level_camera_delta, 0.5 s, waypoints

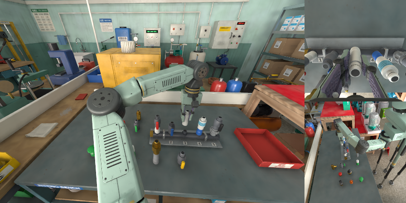R 179 378 443, 0 100 -1, 100 0 -6, 23. Base. Camera 515, 0 54 84, 100 0 0

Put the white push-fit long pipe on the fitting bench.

R504516602501500500489 B500500500
